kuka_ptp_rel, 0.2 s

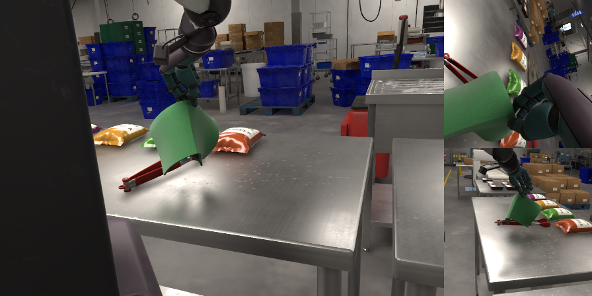R joints 72 6 17 116 63 45 -133, 411 -275 187, 33 -33 -88, 86 49 14, 3, tips 15 37 125, 21 56 125, 4 54 125, -13 48 122, -27 51 109. Torso joints 677. Camera -332 -66 297, 90 -33 -27, -36 -93 -7

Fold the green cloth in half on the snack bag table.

GRIP(0.0)
